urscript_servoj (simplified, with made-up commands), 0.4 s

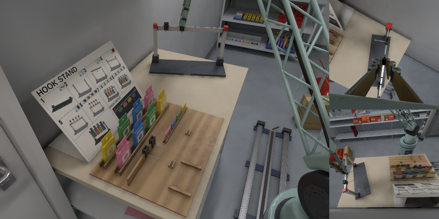R joints 49 46 51 8 80 -71, 709 -719 1107, 14 5 -99, 35 -94 0, 14. Torso joints 10. Base. Camera 293 427 1529, 31 -70 -64, -91 -42 1
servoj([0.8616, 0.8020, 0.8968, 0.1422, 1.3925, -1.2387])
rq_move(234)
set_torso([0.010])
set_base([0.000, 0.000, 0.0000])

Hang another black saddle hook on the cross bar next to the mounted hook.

rq_move(213)
set_base([0.000, 0.000, 0.0001])
